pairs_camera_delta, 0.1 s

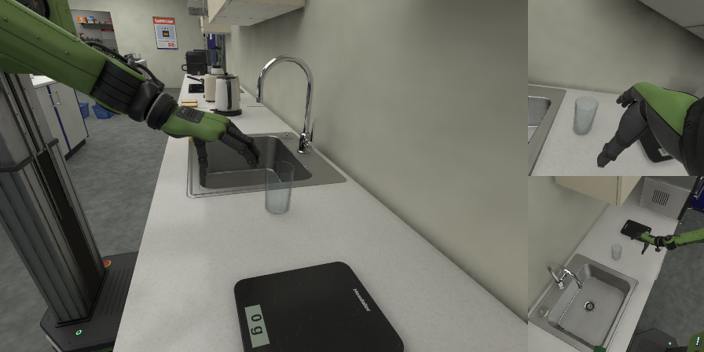R -72 -33 508, 32 69 65, 94 -13 -32, 96, tips 15 -12 123, 21 106 124, 4 106 125, -13 107 122. Camera 1288, 3 -89 -46

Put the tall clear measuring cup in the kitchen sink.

position x=-2 y=-7 z=+3 rotation rx=+8.2 ry=+11.5 rz=-0.7 thumb thumb_x=+0 thumb_y=+0 thumb_z=+0 index index_x=+0 index_y=+0 index_z=+0 middle middle_x=+0 middle_y=+0 middle_z=+0 ring ring_x=+0 ring_y=+0 ring_z=+0
